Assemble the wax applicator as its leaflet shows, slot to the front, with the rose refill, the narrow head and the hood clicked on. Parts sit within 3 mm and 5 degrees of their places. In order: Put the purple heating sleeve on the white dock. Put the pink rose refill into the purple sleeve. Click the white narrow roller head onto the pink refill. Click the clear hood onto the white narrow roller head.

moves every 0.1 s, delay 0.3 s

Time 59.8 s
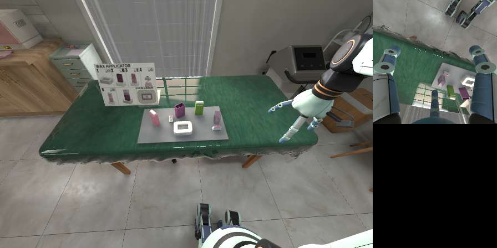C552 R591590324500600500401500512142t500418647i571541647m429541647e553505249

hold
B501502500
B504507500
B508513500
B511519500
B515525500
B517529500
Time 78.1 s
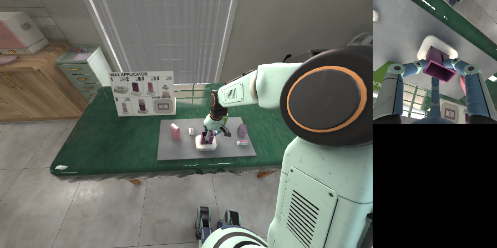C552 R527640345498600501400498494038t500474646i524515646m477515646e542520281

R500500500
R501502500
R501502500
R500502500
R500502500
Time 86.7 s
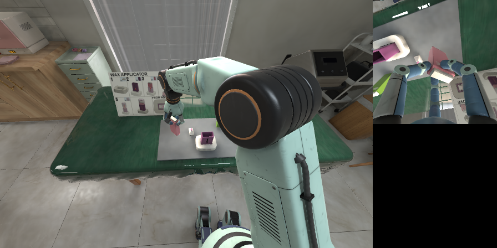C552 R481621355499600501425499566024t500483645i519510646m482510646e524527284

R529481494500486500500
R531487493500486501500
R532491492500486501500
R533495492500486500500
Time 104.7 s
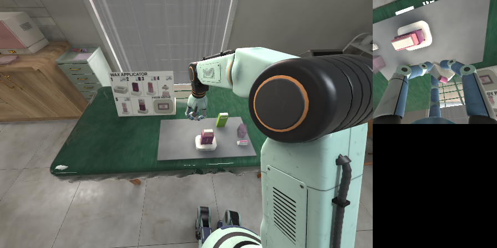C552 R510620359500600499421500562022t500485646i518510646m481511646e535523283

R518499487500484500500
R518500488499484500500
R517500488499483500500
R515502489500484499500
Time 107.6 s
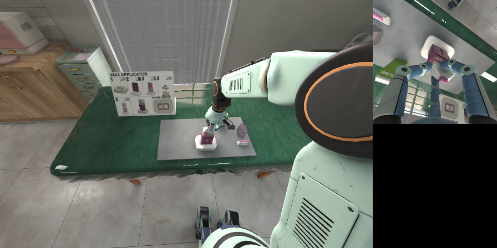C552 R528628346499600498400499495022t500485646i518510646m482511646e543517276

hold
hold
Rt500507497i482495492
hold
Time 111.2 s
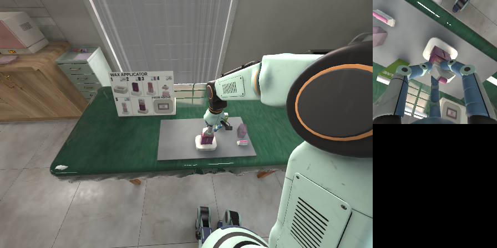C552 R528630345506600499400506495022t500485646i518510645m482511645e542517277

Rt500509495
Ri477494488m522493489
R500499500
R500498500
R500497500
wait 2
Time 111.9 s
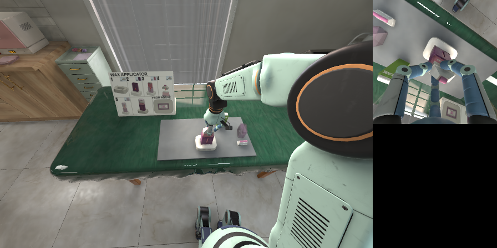C552 R528629346506600499400506495022t500485645i518511645m481511645e542517277

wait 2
R501501500
R500502500
R500503499
hold
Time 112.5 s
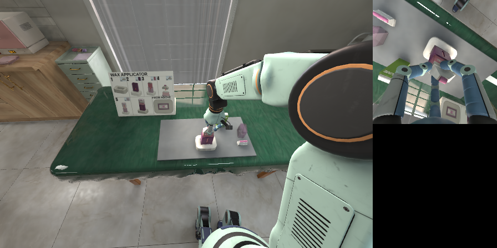C552 R528629346506600499400506495022t500485645i518511645m481511645e542517277

R500500500
Rt500508496m522494489
hold
Rt500506497i483494492m516494492
Rt500502499i494498498m506498498
Rt500499500i501501500m499500500
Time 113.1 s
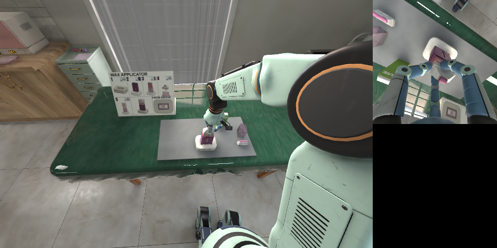C552 R528629345506600499400506495023t500484646i518511646m481511645e542517277

Rt500497500i503502500m498502500
Rt500495500i504503500m496503500
Rt500478500i515509500m485510500
Rt500476500i519511500m480511500
Ri513508501m487507501
Rt500492500i506503500
hold
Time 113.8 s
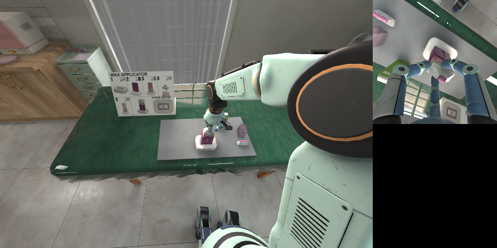C552 R528629345506600499400506495045t500472646i527516646m473516646e542517277

Rm501499500
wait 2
R500499500
R500498500
R500496500
R500494501
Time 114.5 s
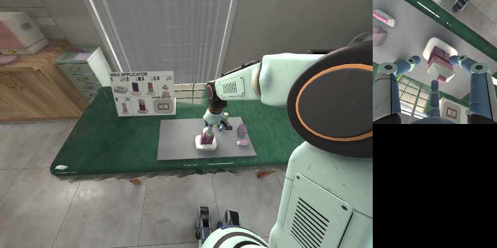C552 R528629345506600499400506495068t500458646i536521646m463521646e542517277

R500492501
R500490500
R500488499500501500500
R500485500500503500500
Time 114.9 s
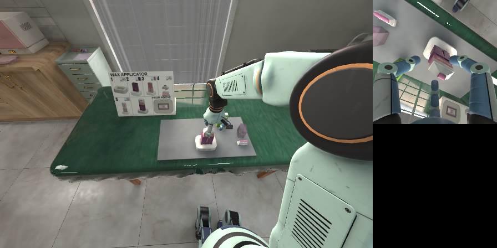C552 R528627346506600499400506495068t500458646i536521646m463521646e542517276

R501483501500506500500
R504483501500509500500
R510484502500512500500
R516486505501514501500
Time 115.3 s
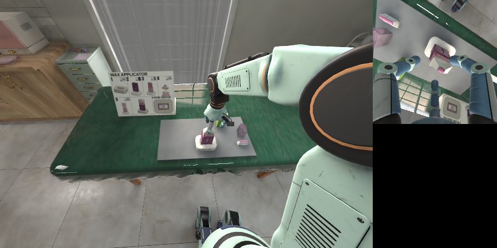C552 R528620346506600499400506500068t500458646i536521646m464521646e542515273

R520490507501516501500
R522495507500517500500
R523500507500517500500
R523502507501517500500
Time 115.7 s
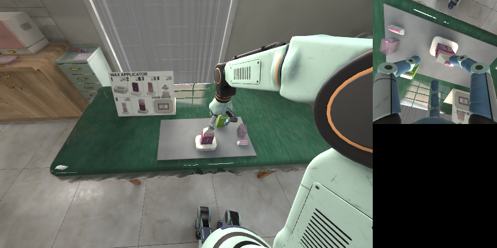C552 R535614348505600499402505521068t500458646i536521646m464521646e545514271

R524502507501518500500
R523502507501517500500
R522503508501517500500
R522504507501517500500
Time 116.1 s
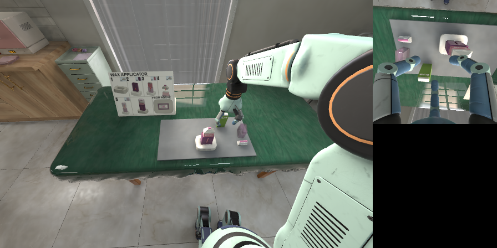C552 R544614350504600498410504543068t500458646i536521646m463521646e547515273

R523504507501518500500
R524503507501518500500
R524503506500517500500
R524503506500517500500
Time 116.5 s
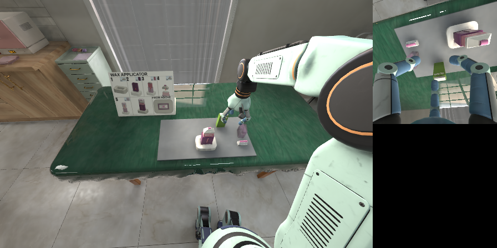C552 R554616354503600498425503566068t500458646i536521646m463521646e550516275

R524503507501518500500
R523503507501517500500
R523502506501517500500
R523503506501517500500
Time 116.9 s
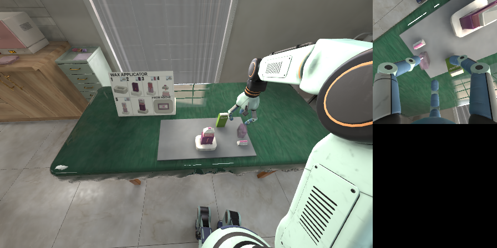C552 R566617357502600498448503585068t500458646i536521646m463521646e554519279

R522507506501517500500
R521511506501518500500
R517515505501517500500
R512519504501517500500
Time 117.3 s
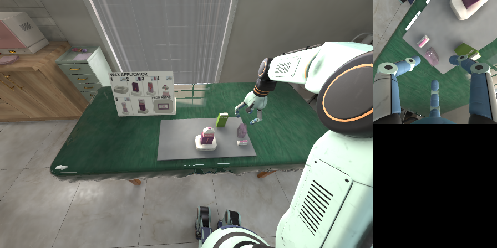C552 R576619360501600499472501596068t500458646i536521646m463521646e558522283

R507523503501517500500
R504523502501515500500
R502523500500512500500
R501521499500510501500
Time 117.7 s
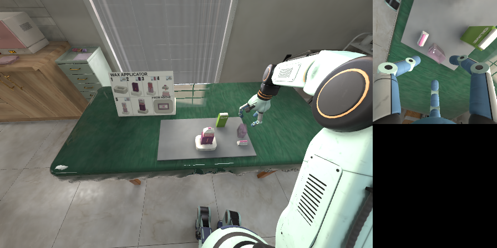C552 R581627362500600500499500600068t500458646i536521646m463521646e561526287

R500518499501506500500
R499515500501503500500
R499513500500502500500
R500512500
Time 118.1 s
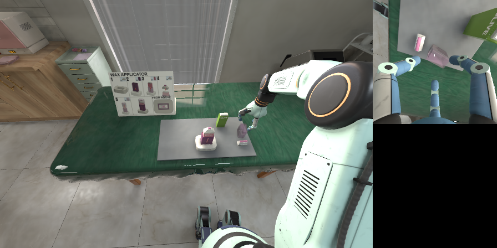C552 R582637362500600500514500599067t500458646i536521646m463521646e563529290

R499510500
R499507500
R500505500
hold
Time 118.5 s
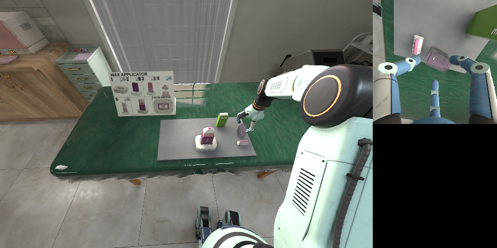C552 R582642362500600500516500599067t500458646i536521646m463521646e563531292

R500501500
hold
hold
R500503500
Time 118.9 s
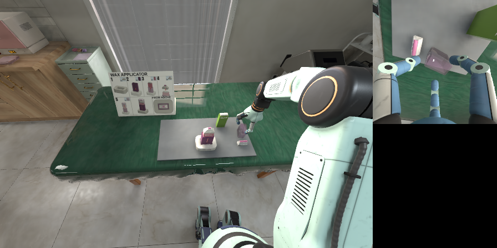C552 R582643362500600500516500599067t500458646i536521646m463521646e563532292

R500506500
R501509500
R501512500
R501513500
R501513501
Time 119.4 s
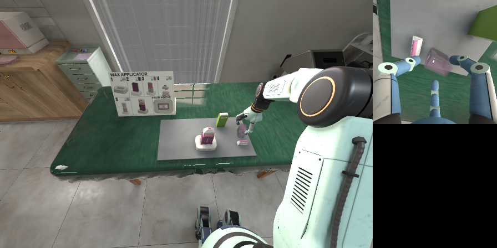C552 R582646362500600500516500599067t500458646i536521646m463521646e563533293

R501510501
R501506501
R501503500
hold
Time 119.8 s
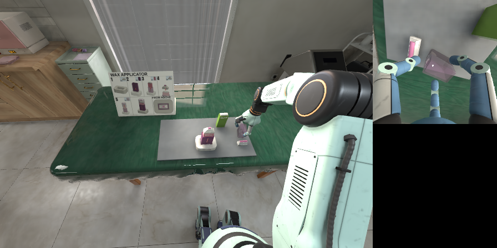C552 R582651362500600500516500599067t500458646i536521646m463521646e564535295

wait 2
Rt500505500i496498500m504498500
hold
Rm504498500
Rt500504500i496498500m504498500
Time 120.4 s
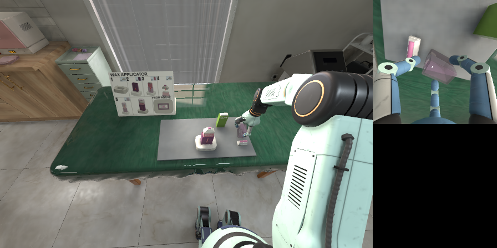C552 R583652362500600500516500599067t500459646i536521646m464521646e564536296

Rt500504500i496498500m504498500
Rt500504500i496498500m504498500
Rt500504500i496498500m504498500
Rt500504500i496498500m504498500
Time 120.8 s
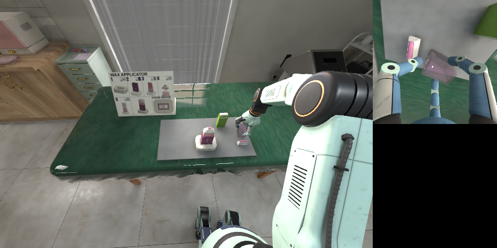C552 R583652362500600500516500599057t500464646i532518646m468518646e564536296

Rt500504500i496498500m504498500
Rt500504500i496498500m504498500
Rt500504500i496498500m504498500
Rt500499500i501500500m504498500
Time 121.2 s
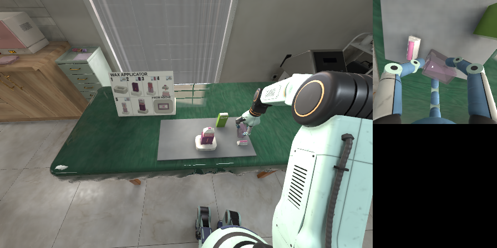C552 R583652362500600500516500599047t500469646i527516646m473516646e564536296

Rt500503499i496498499m504498499
Rt500509496i488493495m511493495
Rt500516494i480489491m517489491
Rt500516494i479488490m519489490
